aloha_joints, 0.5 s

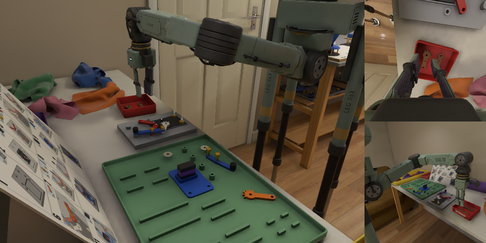R joints 10 106 87 97 74 91 -6, 481 -450 78, 0 0 -100, 98 -21 0, 27. Torso joints 589. Camera 1118 265 436, -68 -57 -45, -64 76 1
[0.181, 1.849, 1.517, 1.696, 1.292, 1.587, -0.106, 0.23, 0.589]

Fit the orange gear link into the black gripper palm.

[-0.193, 1.901, 1.470, 2.000, 1.226, 1.524, -0.893, 0.20, 0.589]
